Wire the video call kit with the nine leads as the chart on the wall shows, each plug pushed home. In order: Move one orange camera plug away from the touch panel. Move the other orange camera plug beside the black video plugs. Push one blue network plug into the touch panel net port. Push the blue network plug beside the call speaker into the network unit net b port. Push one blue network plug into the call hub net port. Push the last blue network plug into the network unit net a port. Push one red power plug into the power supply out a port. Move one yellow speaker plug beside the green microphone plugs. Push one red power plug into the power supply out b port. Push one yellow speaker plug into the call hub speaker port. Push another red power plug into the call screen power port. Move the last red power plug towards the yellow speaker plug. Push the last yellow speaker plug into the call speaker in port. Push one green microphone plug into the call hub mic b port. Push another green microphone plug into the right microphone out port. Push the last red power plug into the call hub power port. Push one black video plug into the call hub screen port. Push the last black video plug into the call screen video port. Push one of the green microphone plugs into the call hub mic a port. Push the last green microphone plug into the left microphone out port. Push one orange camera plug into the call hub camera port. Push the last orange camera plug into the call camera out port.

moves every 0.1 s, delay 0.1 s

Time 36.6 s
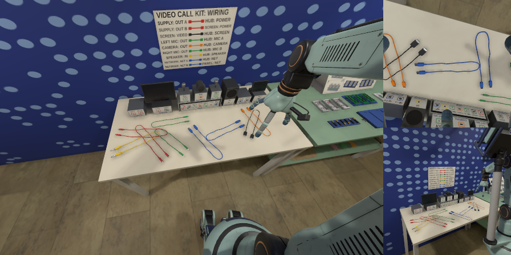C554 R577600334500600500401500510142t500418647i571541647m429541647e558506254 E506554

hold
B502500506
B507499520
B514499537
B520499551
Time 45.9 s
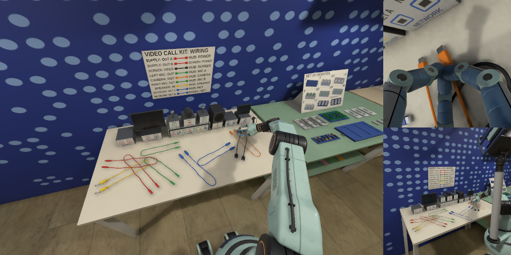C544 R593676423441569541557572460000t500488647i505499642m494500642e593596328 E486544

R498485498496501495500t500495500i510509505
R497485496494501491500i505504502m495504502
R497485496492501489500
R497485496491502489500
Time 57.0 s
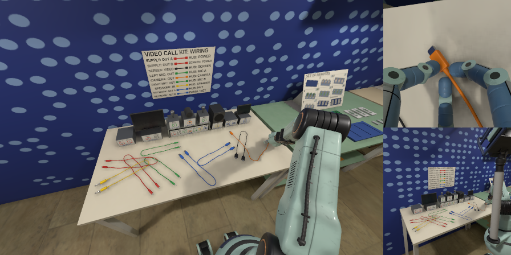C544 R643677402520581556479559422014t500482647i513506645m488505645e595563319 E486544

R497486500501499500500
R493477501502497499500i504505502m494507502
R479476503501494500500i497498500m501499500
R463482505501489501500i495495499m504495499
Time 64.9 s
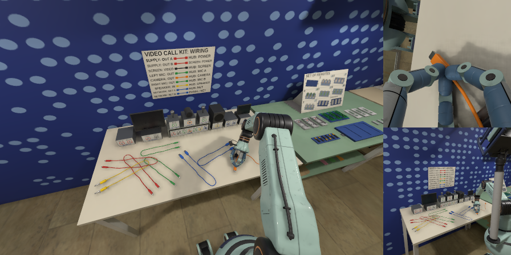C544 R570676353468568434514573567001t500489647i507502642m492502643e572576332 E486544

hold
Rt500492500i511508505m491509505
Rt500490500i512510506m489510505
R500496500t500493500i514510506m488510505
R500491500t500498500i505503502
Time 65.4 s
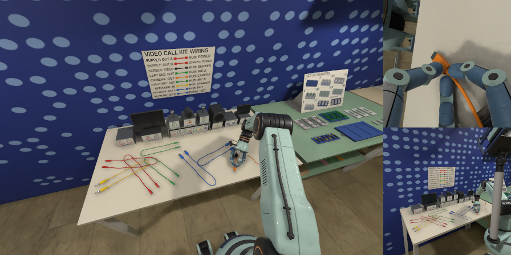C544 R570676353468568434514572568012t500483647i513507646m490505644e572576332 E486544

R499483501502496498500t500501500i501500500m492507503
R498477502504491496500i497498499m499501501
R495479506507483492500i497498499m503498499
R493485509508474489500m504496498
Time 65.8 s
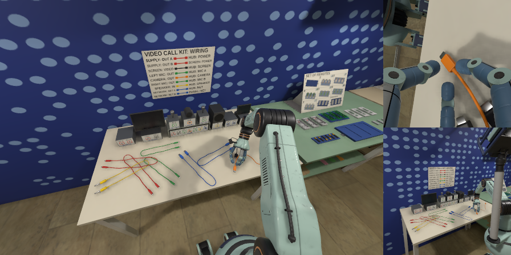C544 R569670354474571434512570571026t500481647i518510648m480513648e569569331 E486544

R491491511507470489500
R491495512506469490500
R492497511505469491500
R492497510505468491500
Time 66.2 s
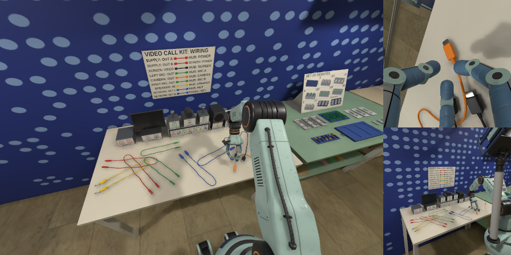C544 R567665358513579440490561578021t500482647i516509647m484509647e554561329 E486544

R492498510504467491500
R492499510502467492500
R493500509500468493500
R493499509500468493500
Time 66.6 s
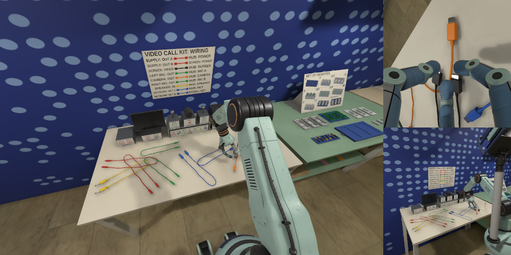C544 R565664363548578460460560569020t500482647i516509647m484509646e542556326 E486544

R494500509499468494500
R494500508497468495500
R494500509496467495500
R494500509496467495500
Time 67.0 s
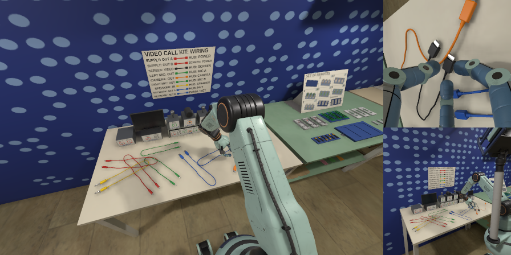C544 R563664368568572487438566542020t500482647i516509647m484509646e533552322 E486544

R494501510496468496500
R494500510495468497500
R494500511494468497500
R493500513493468498500
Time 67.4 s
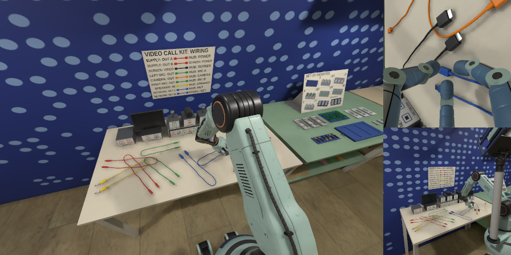C544 R561664373571568517430572504020t500482647i516509647m484509646e530548318 E486544

R492500517491471498500
R492500518491477498500
R495500512495487498500
hold
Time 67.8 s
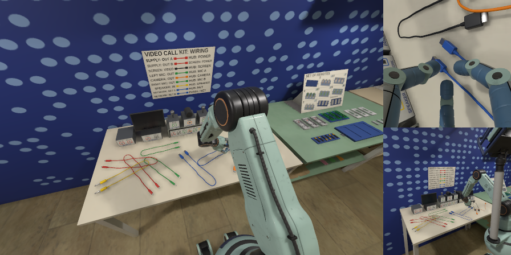C544 R557664381562569537439572466020t500482647i516509647m484509646e531545317 E486544

R500500501500499500500
hold
hold
R512505501500501500500
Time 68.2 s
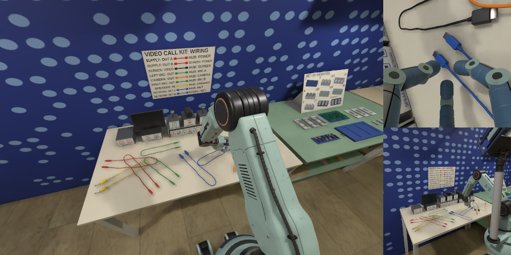C544 R556664382561570538441572463020t500482647i516509647m484509646e531545317 E486544

R523510502
R523514502500501500500
R518516501
R510517500501501500500
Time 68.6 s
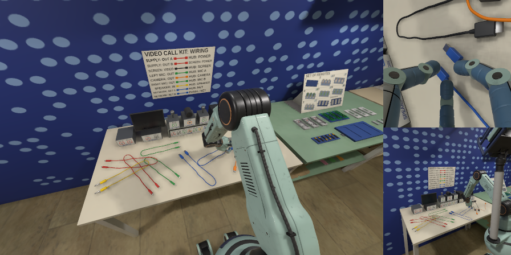C544 R564668383561570538441572463020t500482647i516509647m484509646e534548319 E486544

R504516500
R501514500
R500510500
R499505500
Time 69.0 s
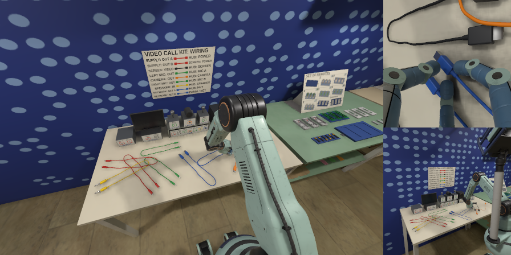C544 R567675383562569537441572464020t500482647i516509647m484509646e535553323 E486544

hold
R500502500i500503500m500502501
hold
Rt500508500i491497500m508497501
Ri484494491m515494492
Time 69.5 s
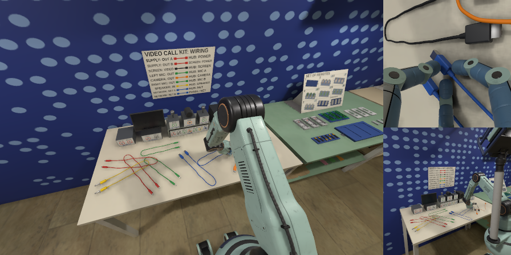C544 R566676383562569538441572464018t500482647i515506646m485507646e535554324 E486544

Rt500507500i486495492m513494493
Ri490496492m509496493
Rt500503499i493499496m507499496
Rt500504499
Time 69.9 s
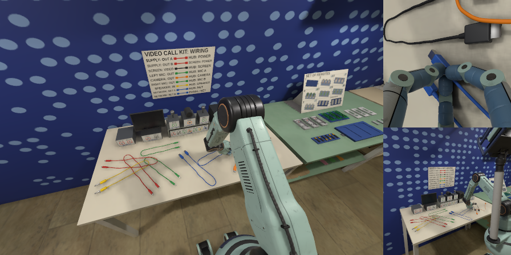C544 R566676383562569538441572464002t500489647i507502642m492502643e535554324 E486544

Rt500506498
Rt500506497
Rt500506496i494498496
hold
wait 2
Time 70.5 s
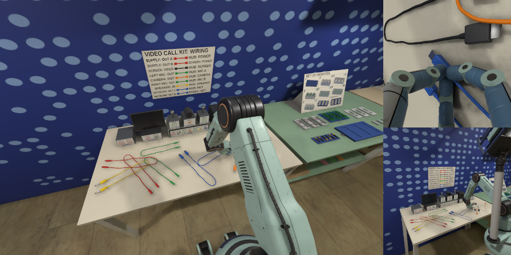C544 R566676383562569538441572464001t500491646i507503642m492503643e535554324 E486544

R500494499
R500487499
R500478500
R500474500
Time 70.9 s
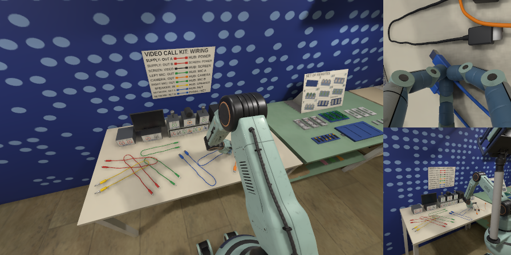C544 R566672382562569538441572464000t500492645i507504642m492503643e535552322 E486544

R500483500
R500494500
hold
R500500501
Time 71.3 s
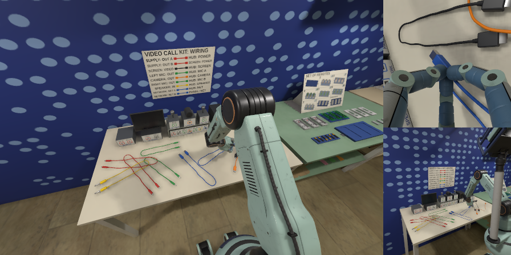C544 R566666383561569538441572464000t500492645i507504642m492503643e536546319 E486544

R502499501
R508494507499499502500
R516490514498495504500
R527491523495488506500
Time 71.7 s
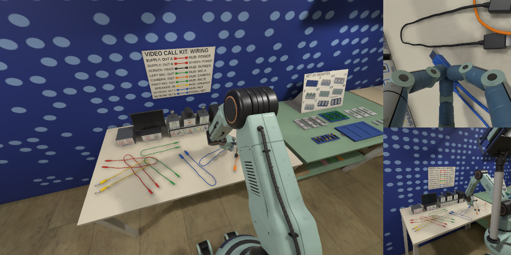C544 R569665385560571538440571463000t500492645i507504642m492503643e538545318 E486544

R536494530492480507500
R538496531492474507500
R537497531494471506500
R537498530499472508500
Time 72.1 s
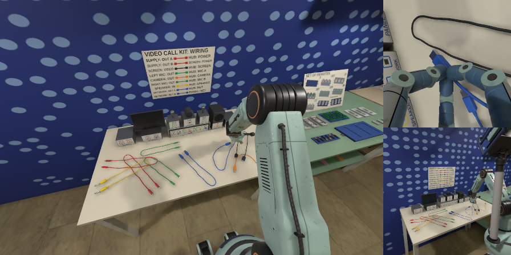C544 R583663398539580545450560437000t500492645i507504642m492503643e551542318 E486544

R537498530503474511500
R536498529504473508500
R536497529506471503500
R535497528508470499500
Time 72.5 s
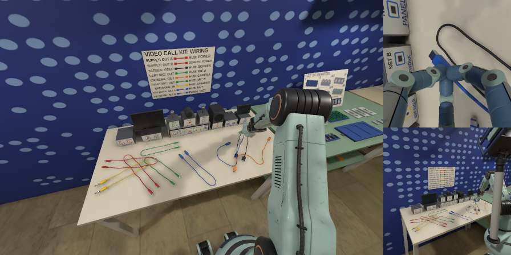C544 R598662411509582557473557423000t500492645i507504642m492503643e569546319 E486544

R533499529510470495500
R529503531511472493500
R524507533512475492500
R515511531510484494500
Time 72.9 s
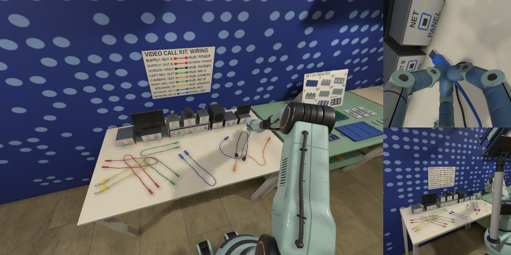C544 R611662424488573567511568428000t500492645i507504642m492503643e584559322 E486544

R506513526507493496500
R500508516
hold
R499501501t500498501
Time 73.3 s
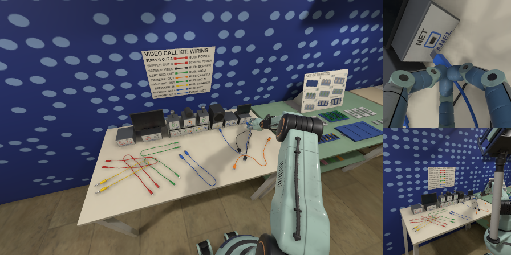C544 R613666433484568571522573435000t500492645i507504642m492503643e589573326 E486544

hold
hold
hold
R502503503501498501500t500500501
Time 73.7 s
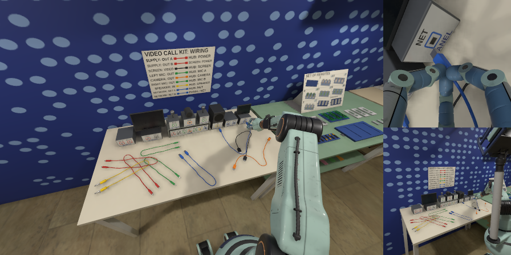C544 R613666433484568571522573435001t500490646i507503642m492503643e589574326 E486544

R504505507501497502500
R505506508500497503500
R504506507500497503500
R502504506
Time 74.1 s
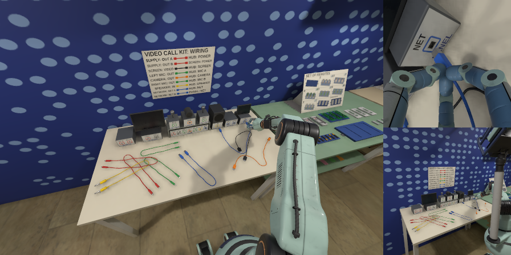C544 R614668436479567571522574436001t500490647i507503642m492503643e591579326 E486544

R501501505
R500500503
hold
hold
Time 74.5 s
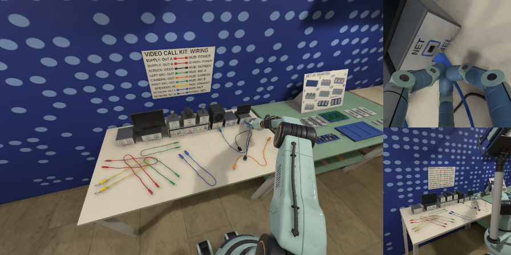C544 R615669437478567571522574437001t500490647i507503642m492503643e592584327 E486544

hold
hold
R500499501502496502500
R501499502504493504500
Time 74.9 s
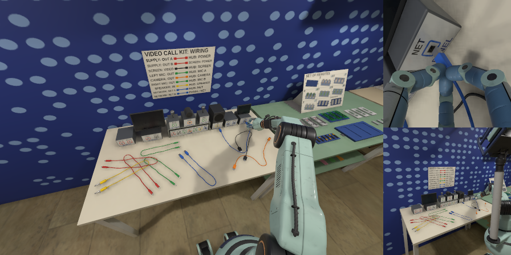C544 R615669438477567571522575437001t500490647i507503642m492503643e592584327 E486544

R501501502503495504500
R499500504
R498500505
R498500505
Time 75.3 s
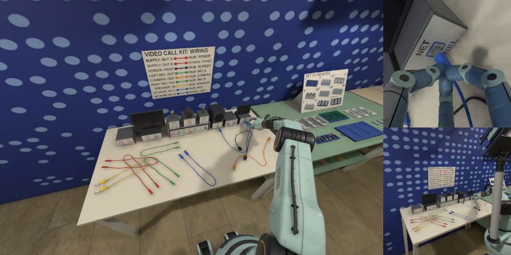C544 R614669439470563571523578441001t500490647i507503642m492503643e595590327 E486544

R499500504t500500499
hold
hold
hold
R498502501507500502500
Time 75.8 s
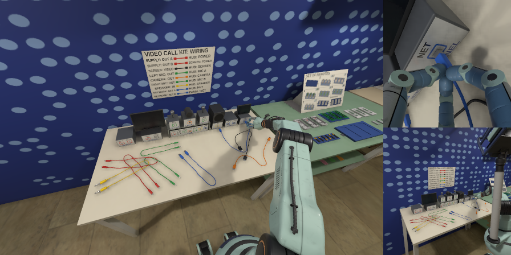C544 R614669440470563571522578441001t500490646i507504642m492503643e594592327 E486544

R498504501515500503500
R499504501517500504500
R500502502516500504500
R500501505511501503500
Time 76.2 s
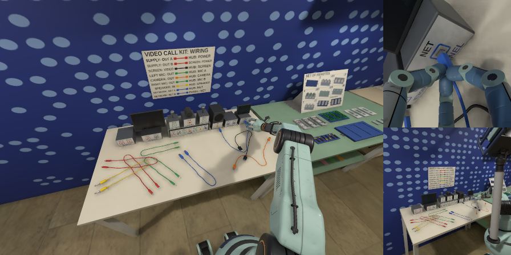C544 R614669440467549581519587455002t500490646i507504642m492503643e596593327 E486544

R499501507
R497500509501500500500
R496501512i496499498
R497501513i496499498
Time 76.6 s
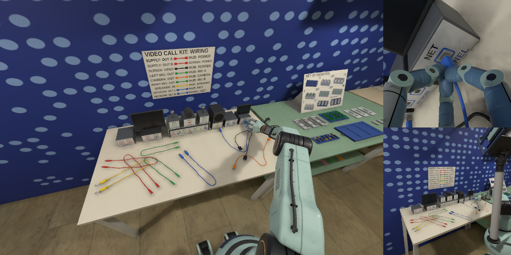C544 R613669442467541585517591463000t500490646i505502640m493503641e596596327 E486544

R497502511
R497502511
R497502509
R498503505i496499499
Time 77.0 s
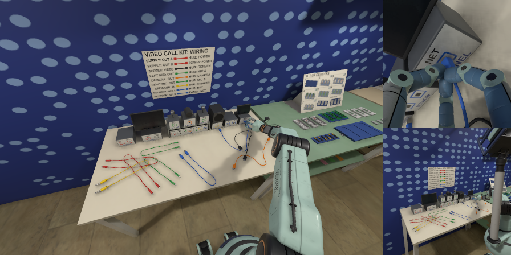C544 R613669444467541585517591463000t500490646i505502639m493502640e596599328 E486544

R499503500
R499502497
R500502496t500501500
hold
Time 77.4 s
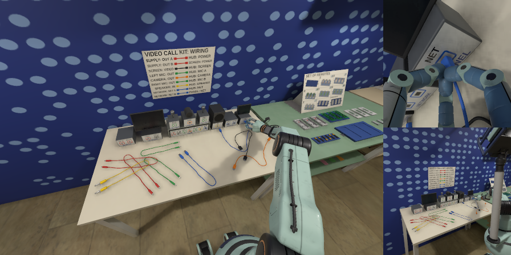C544 R613669442467540585517591463000t500489647i506501640m494502641e596596326 E486544

hold
hold
hold
Rt500493500i510508506m491507505
hold
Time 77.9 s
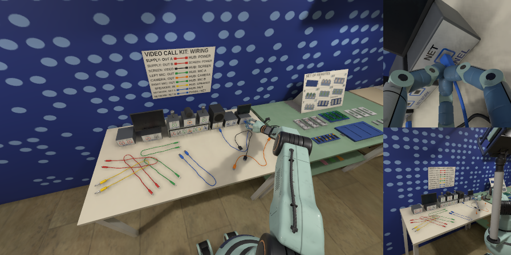C544 R613669442467541585517591463000t500489647i506501641m494502642e596596326 E486544

R501499498i510508506
R501497495499500500500i508508505
R500489488497501502500i503503502
R495482481495503503500
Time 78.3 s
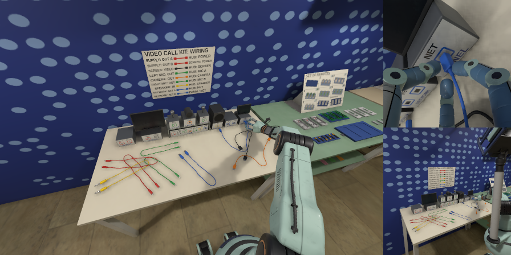C544 R614669440467541585517591463019t500482647i515509647m485508646e596594326 E486544

R477483477492505503500i499499499
R456490477490507502500
R441495479490508500500
R433498480489509497500
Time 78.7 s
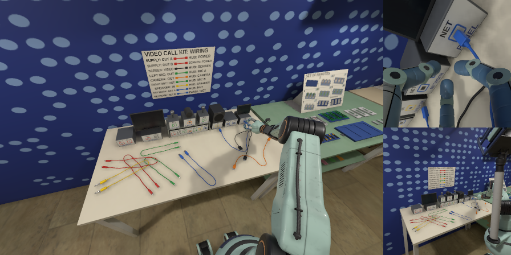C544 R605663431472548583510587453019t500482647i516509647m485508647e590573325 E486544

R432501481488508495500
R434502481488506495500
R441502483490504495500
R450502486492502496500
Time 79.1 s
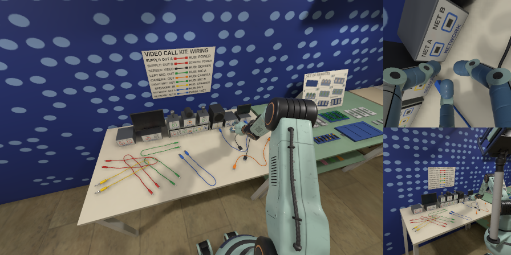C544 R577663422485562577508578438019t500482647i515509646m485508647e569555324 E486544

R459502489494500497500
R468501491496498498500
R481501495
hold
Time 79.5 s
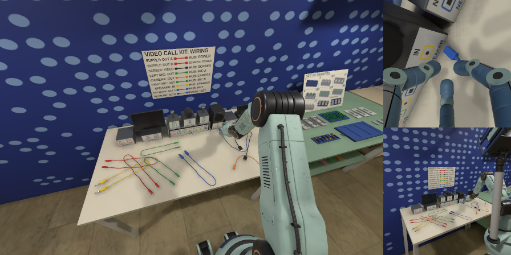C544 R558664417489569571511572432019t500482647i515509646m485508647e558550323 E486544

hold
hold
R503506510
R506512519500499500500
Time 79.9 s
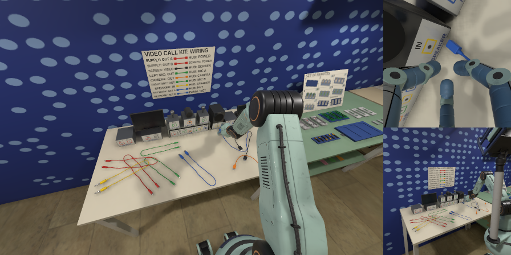C544 R557664417488570571511572431019t500482647i515509646m485508647e557549323 E486544

R507516520500498500500
R505516515500498500500
R502517508500498500500
R500516503501498500500
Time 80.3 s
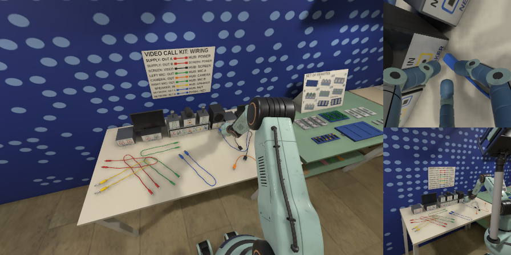C544 R559671424487570570513571431019t500482647i515509646m485508647e559558327 E486544

R500513500
R500509500
R500505500
hold
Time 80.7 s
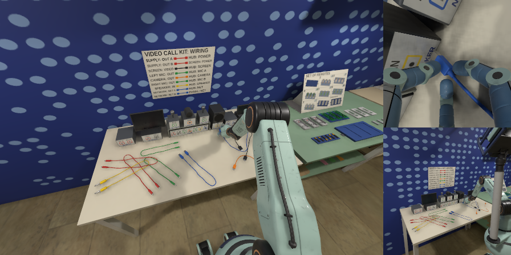C544 R559676425485569571514572432018t500482647i515508646m485507646e560563329 E486544

Ri501503501m499503501
Rm499504501
Rt500508500i492497501m508497500
Ri485493491m515493491
Ri486494492m514494492
Rt500503499i490496493m510496493
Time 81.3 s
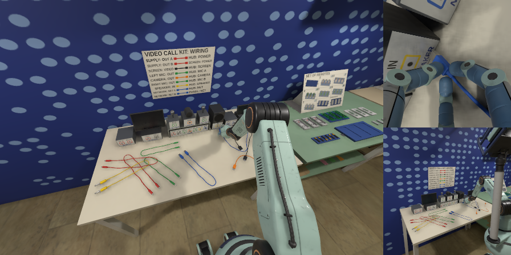C544 R559677425485569571514572432005t500488647i509504645m491504645e560563330 E486544

Rt500505498i491497495m509497495
Rt500506497i492498496
Rt500508496
Rt500508496i492497496
Rt500508496
Rm508496496
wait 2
R500496498
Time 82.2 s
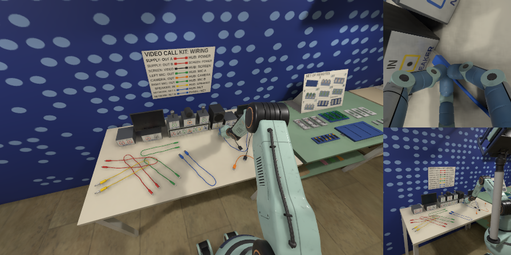C544 R559676425485569571514572432001t500492646i509504644m492504644e560563330 E486544

R501488496
R502478493t500497501
R502474490
R501482493t500498501
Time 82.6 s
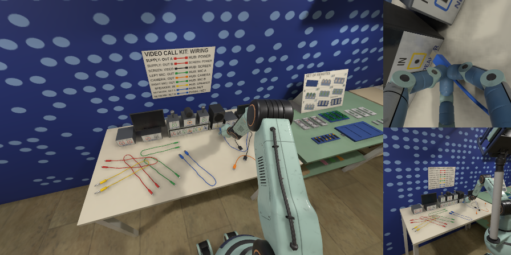C544 R560671423485569571514572432000t500492646i508503643m493503643e560558327 E486544

R501494498m507498496
Ri493499496
hold
R500499499t500501500
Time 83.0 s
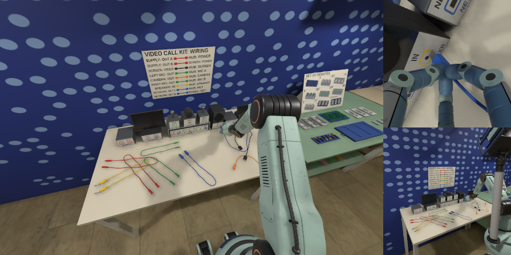C544 R560666421485569571514572432001t500490647i508502643m493502643e560554325 E486544

R502489493
R505478486500501500500
R508470477499502500500
R510466468
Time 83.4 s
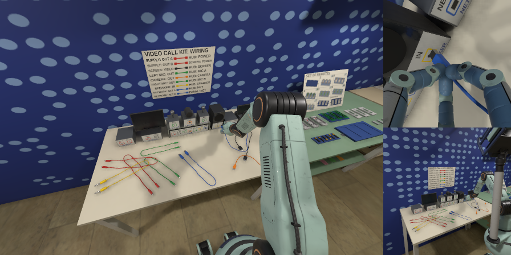C544 R561662418486569571514572432001t500490647i508502643m493502643e560549322 E486544

R513461463499502501500
R516455463500503501500
R519450468502502499500
R522446473504502498500
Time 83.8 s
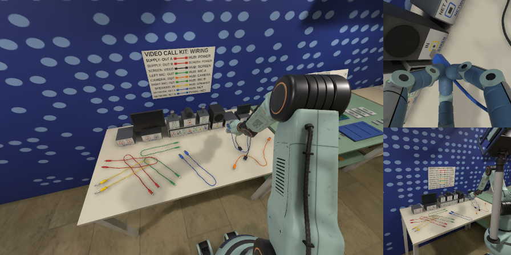C544 R567645403488569571511572432001t500490647i508502643m493502643e561532308 E486544

R524445480506503498500
R527446488507503498500
R537453497507504497500
R547464505507505497500
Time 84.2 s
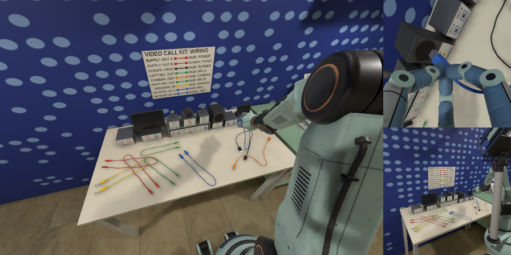C544 R578621395493563577510578438001t500490647i508502643m493502643e561518290 E486544

R552485514504505498500
R553505521502504498500
R543527525499502500500
R530544525497500501500
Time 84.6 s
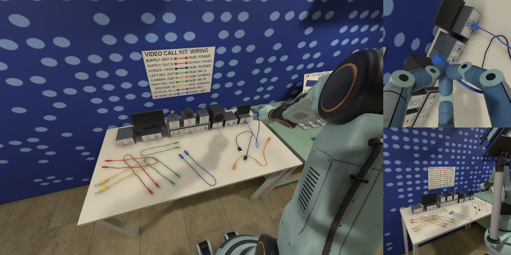C544 R600613400500558581509581442001t500490647i508502643m493502643e567520291 E486544

R513555522495498502500
R500560519494496503500
R490561517494495503500
R485560517495494503500
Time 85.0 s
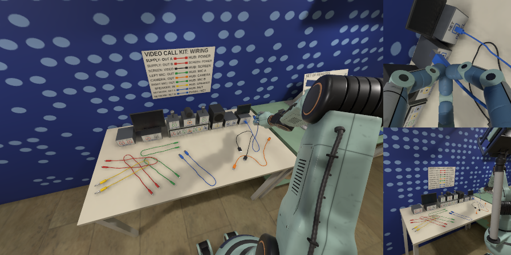C544 R607635409495564577509577437001t500490647i508502643m493502643e577535307 E486544

R477554519496493503500
R472549521497493503500
R473538523499494501500
R478530525500494500500
